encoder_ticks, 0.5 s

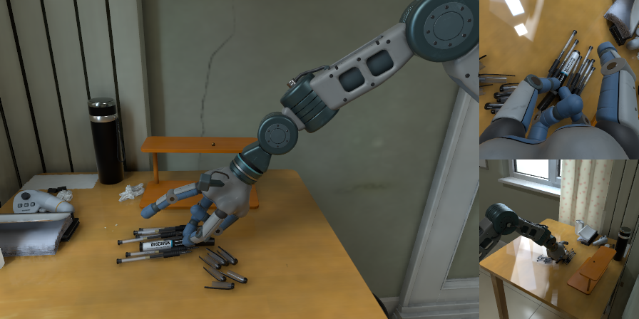R joints 0 -25 47 90 -13 7 75, 723 314 28, 42 43 -80, 72 -70 0, 4, tips 0 -11 158, 93 0 158, 0 12 158, 24 0 99. Torso joints 505. Camera 316 686 422, 57 -72 -39, -78 -63 3
2046,1764,2578,3077,1906,2132,2900,4,0,-11,158,93,0,158,0,12,158,24,0,99,505

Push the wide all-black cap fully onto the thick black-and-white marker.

2046,1764,2578,3077,1906,2132,2899,6,0,-13,157,93,0,158,0,12,157,24,0,99,505
